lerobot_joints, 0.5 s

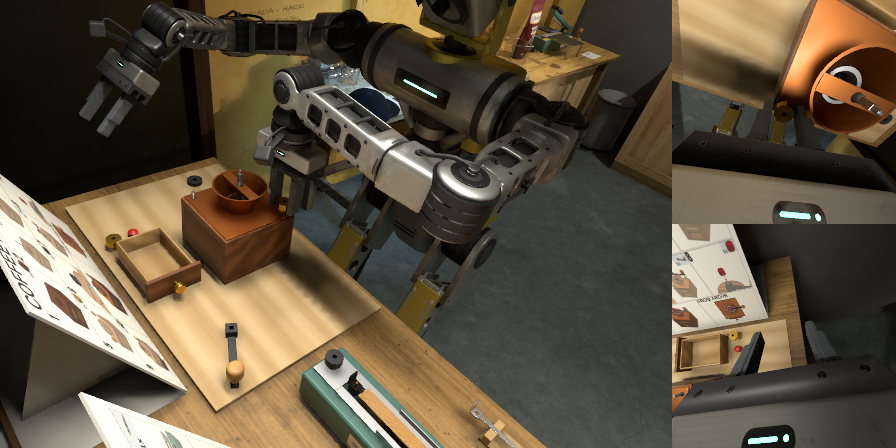R joints 36 69 -24 110 -121 71 29, 522 -382 167, 67 0 -74, 0 -100 0, 58. L joints 89 7 -84 99 -90 96 97, 360 -50 130, 0 0 -100, 10 -99 0, 30. Torso joints 378. Base. Camera 854 452 643, -63 -49 -61, -70 70 16
{"right_j1.pos": 36.5, "right_j2.pos": 69.1, "right_j3.pos": -23.8, "right_j4.pos": 110.0, "right_j5.pos": -121.3, "right_j6.pos": 71.3, "right_j7.pos": 28.5, "right_grip.pos": 53, "left_j1.pos": 89.1, "left_j2.pos": 6.9, "left_j3.pos": -84.1, "left_j4.pos": 98.5, "left_j5.pos": -90.1, "left_j6.pos": 95.6, "left_j7.pos": 97.4, "left_grip.pos": 27, "t1.pos": 378.2, "forward.pos": 0.0, "left.pos": 0.0, "turn_left.pos": 0.0}

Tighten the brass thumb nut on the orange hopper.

{"right_j1.pos": 35.6, "right_j2.pos": 69.1, "right_j3.pos": -23.9, "right_j4.pos": 110.1, "right_j5.pos": -121.8, "right_j6.pos": 70.4, "right_j7.pos": 28.7, "right_grip.pos": 53, "left_j1.pos": 87.4, "left_j2.pos": 7.0, "left_j3.pos": -83.5, "left_j4.pos": 98.6, "left_j5.pos": -91.5, "left_j6.pos": 96.1, "left_j7.pos": 158.3, "left_grip.pos": 27, "t1.pos": 383.8, "forward.pos": -0.1, "left.pos": 0.0, "turn_left.pos": 0.0}
